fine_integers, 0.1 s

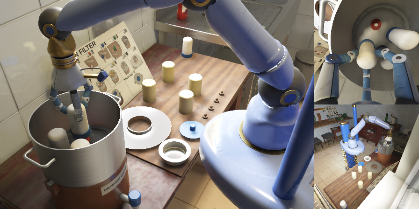R 465 354 278, 1 -1 -100, -14 99 -1, 44, tips 0 -29 146, 27 15 146, -26 15 146. Base. Camera -144 671 805, 54 -57 -62, -73 -68 -1
46548,35388,27760,-2173,31285,-101,4405,0,-2948,14648,2710,1530,14644,-2553,1474,14612,0,0,0

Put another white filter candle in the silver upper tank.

46486,35340,26829,-2173,31268,-84,2949,0,-1858,14291,1286,584,14052,-1226,736,14086,-1,12,-1
